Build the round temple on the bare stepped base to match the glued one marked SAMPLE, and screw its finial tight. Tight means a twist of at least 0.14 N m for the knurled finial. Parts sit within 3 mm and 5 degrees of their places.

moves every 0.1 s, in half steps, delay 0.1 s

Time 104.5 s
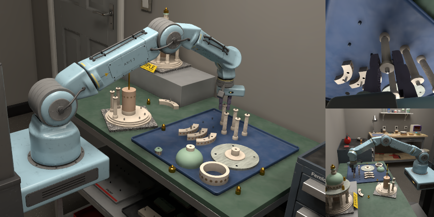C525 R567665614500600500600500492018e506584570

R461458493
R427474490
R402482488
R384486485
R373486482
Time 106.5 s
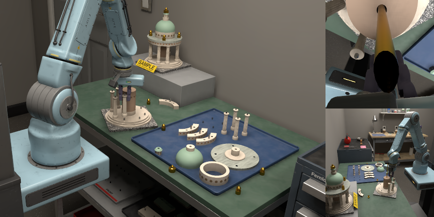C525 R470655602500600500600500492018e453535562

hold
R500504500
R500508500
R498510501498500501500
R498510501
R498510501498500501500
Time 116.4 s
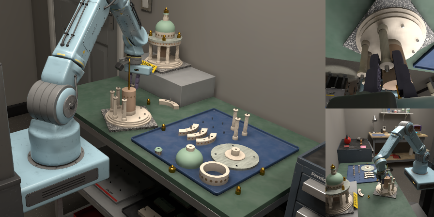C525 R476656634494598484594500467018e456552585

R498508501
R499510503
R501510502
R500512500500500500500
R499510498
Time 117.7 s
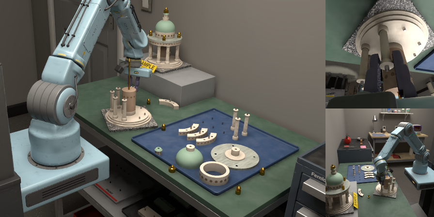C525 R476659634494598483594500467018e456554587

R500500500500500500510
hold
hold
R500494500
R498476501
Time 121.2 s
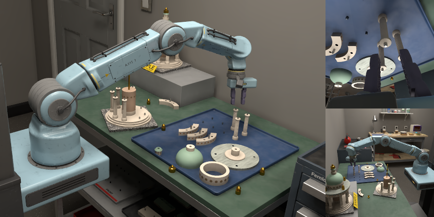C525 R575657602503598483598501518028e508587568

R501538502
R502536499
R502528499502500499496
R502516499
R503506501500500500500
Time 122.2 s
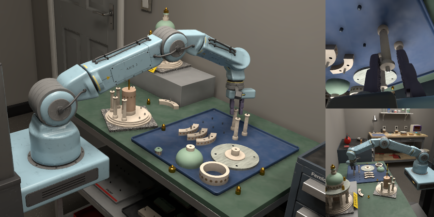C525 R576666602503598483598500518023e509591569

hold
hold
hold
hold
hold
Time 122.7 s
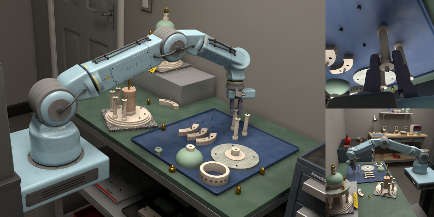C525 R576666602503598483598500518018e509591569

hold
R498476501
R490456503
R456458512500496500500
R419472524500492500500
R394480532500490500500
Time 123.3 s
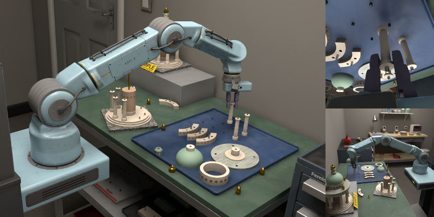C525 R564658606504599483598500522018e503579569

R382484532500490500500
R378488530500490500500
R380488529498490501500
R382486528498490501500
R380484529500490500500
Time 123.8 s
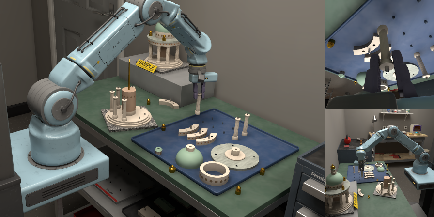C525 R535655614505598483595500530018e486560572

R378484530500490500500
R379486532500490500500
R375484532498490501500
R380484529498490501500
R385490529501490502500
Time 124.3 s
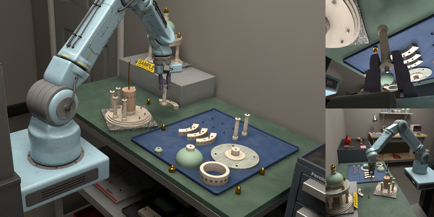C525 R498650624507598484592500540018e468549575

R397502526501492502500
R434518518
R467530510500498500500
R492522502
hold
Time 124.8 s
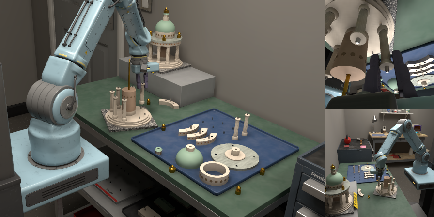C525 R486655627507598484590500543018e462549579

R500500500
hold
hold
R500504500
R499508498
R499510498
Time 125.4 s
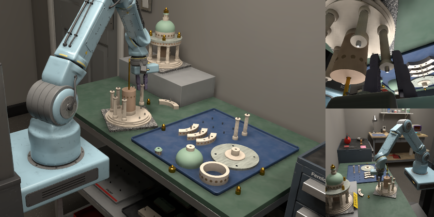C525 R486656627507599485590500543018e462549579

R499508498
R499510498
R499510498
R499510498
R499508498
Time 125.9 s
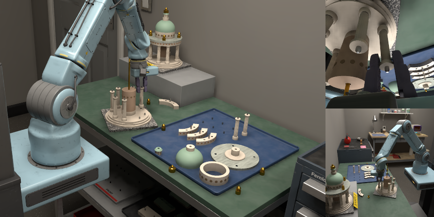C525 R485658627507599485590500543018e462550580

R500510500
R502510499
hold
hold
R500502500500500500515
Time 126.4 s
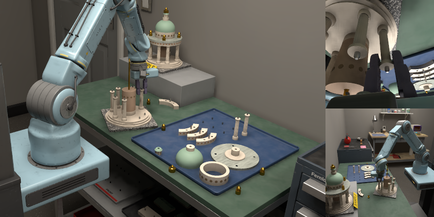C525 R486660627507599485590500543018e463551581

R500502500500500500510
hold
hold
R500496500
R499478498
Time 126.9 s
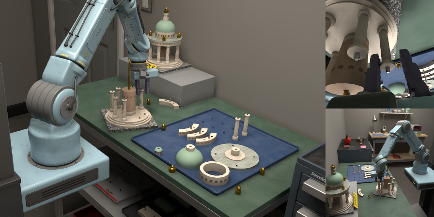C525 R486660627507599485590500543028e463551581

R500458496
R521444488
R548444479501500502500
R576464464504500502500
R594490451504500502500
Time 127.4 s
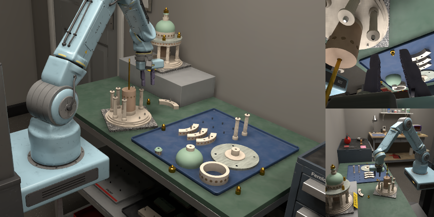C525 R495648622507599486590500543028e465545572

R609506445504500502500
R614508445506500503500
R612506446506500503500
R609506445506500503500
R608504448505500501500
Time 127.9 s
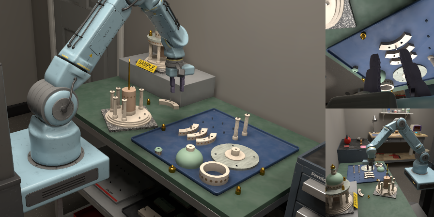C525 R524649606504600491590500543028e481548562

R613500447505500501500
R612500450505500501500
R611502448506500503500
R609506449506500503500
R606508451505500501500
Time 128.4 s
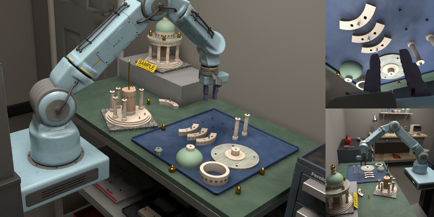C525 R554650592501600497590500543028e497557551

R600512453505500501500
R588516457504500502500
R559526470
R527532486
R508522498502500499500
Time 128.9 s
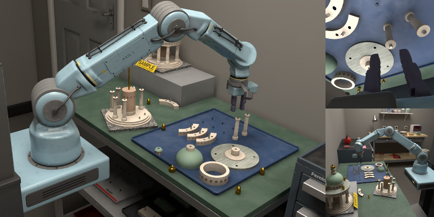C525 R573655582500600499590501543028e509569547

hold
hold
hold
R503512501
R503526501
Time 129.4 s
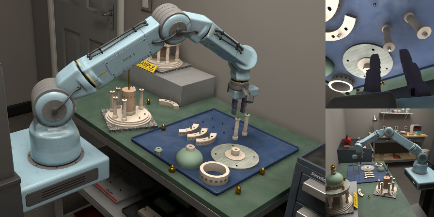C525 R573657582500600500590500543028e509570546

R503538501
R501538502
R503534501
R503526501500500500496
R504514500
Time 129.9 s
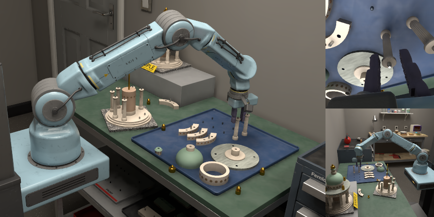C525 R574666582500600500590500543024e512575547

R505504501
hold
R501500502
R500500500500500500476
hold
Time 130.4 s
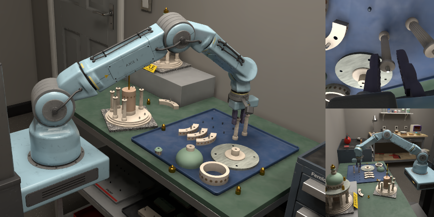C525 R575667583500600500590500543019e512576548

hold
R500500500
hold
hold
R497478499
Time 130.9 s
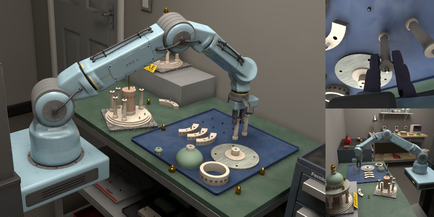C525 R575667583500600500590500543018e512576548

R488456503
R452454510
R414468520
R390478523
R383482522
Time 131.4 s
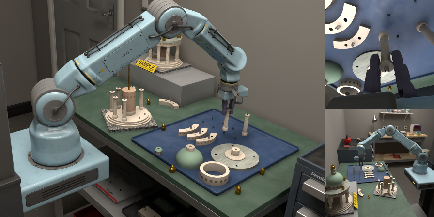C525 R559657586500600500590500543017e502562548

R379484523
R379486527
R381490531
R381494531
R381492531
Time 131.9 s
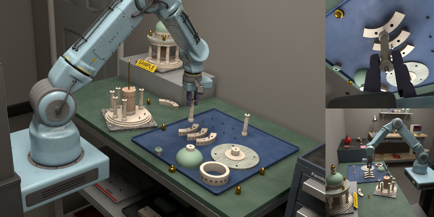C525 R523654595500600500590500543017e485547552

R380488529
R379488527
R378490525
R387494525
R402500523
